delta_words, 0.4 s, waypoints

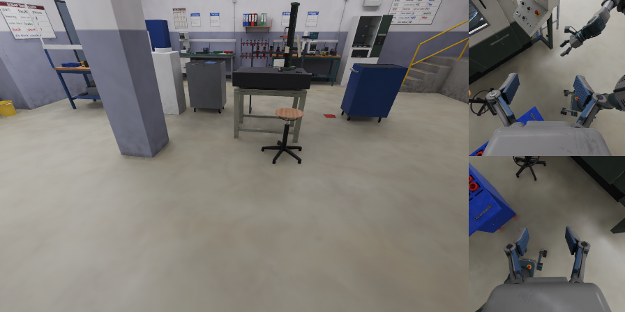R -437 288 -1446, -48 75 -46, -68 2 74, 68. L -262 -33 -1732, -62 56 55, 72 12 68, 96. Base. Camera 1459, 0 54 84, 100 0 0

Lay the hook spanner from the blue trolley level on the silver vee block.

R right 0 tipaway 0 L tipaway 0 B481628490
